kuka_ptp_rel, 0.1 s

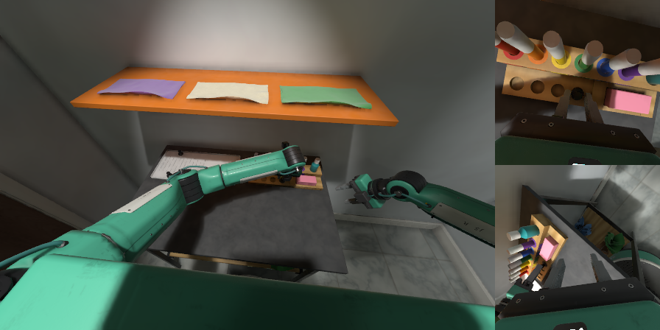R joints 42 76 -63 118 -106 48 85, 513 -342 94, 35 35 -87, -62 -61 -50, 50. L joints 56 0 -74 78 -145 89 70, 614 -113 52, 34 0 -94, 0 -100 0, 28. Torso joints 661. Base. Head 6 49. Camera 133 5 669, 65 7 -75, 10 -100 0

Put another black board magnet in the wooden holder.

R: PTP_REL {A1 0.03, A2 -0.05, A3 0.00, A4 0.04, A5 -0.09, A6 0.08, A7 0.10}
L: PTP_REL {A1 -0.02, A2 2.16, A3 0.43, A4 2.75, A5 0.35, A6 0.54, A7 0.06}
